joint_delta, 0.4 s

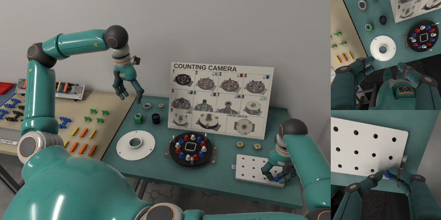R joints 105 93 -77 98 -80 84 -92, 515 -396 33, 0 0 -100, 53 -85 0, 13, tips 0 -15 145, 12 15 147, -12 14 147. L joints 153 71 -86 107 -53 99 -20, 416 141 261, 0 0 -100, 0 -100 0, 52, tips 0 35 146, 12 -34 147, -12 -34 147. Torso joints 359. Base. Camera -59 -406 789, 59 48 -65, 57 -82 -9

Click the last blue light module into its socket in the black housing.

R500500500500499499499494t500504500i500495500m500495500 L500500500500500500500501t500500500i500500500m500500500
